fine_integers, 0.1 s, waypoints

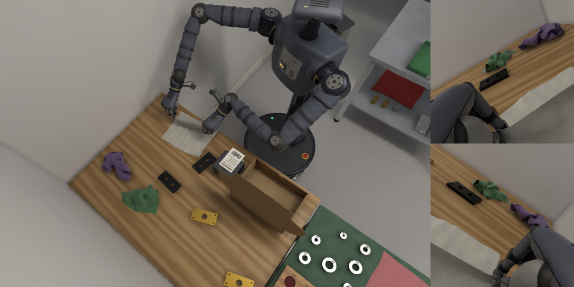R 647 -240 75, 17 25 -95, 87 41 27, 0, tips 13 42 124, 17 52 126, 6 45 63, -10 43 56, -22 41 51. L 557 -69 74, 35 -9 -93, -91 -29 -31, 0, tips 5 -46 123, 18 -44 123, 6 -45 62, -10 -43 56, -22 -42 51. Base. Camera 847 605 1386, -20 -40 -89, -84 54 -5
64730,-23973,7477,16292,26229,4831,0,1323,4218,12423,1710,5157,12572,605,4473,6301,-1010,4334,5566,-2180,4143,5107,55702,-6908,7438,-23623,17825,-5036,0,481,-4566,12301,1811,-4394,12319,611,-4536,6241,-968,-4272,5599,-2177,-4167,5101,0,0,0

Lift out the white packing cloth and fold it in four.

66582,-23011,6740,16367,26232,4679,20,1622,5733,11849,1953,3521,11904,606,4480,6302,-1004,4297,5573,-2132,4121,5132,57578,-6043,6772,-24157,18101,-4833,20,1626,-6037,11855,1989,-3361,11868,615,-4504,6238,-978,-4293,5583,-2120,-4089,5126,-1,-2,-3
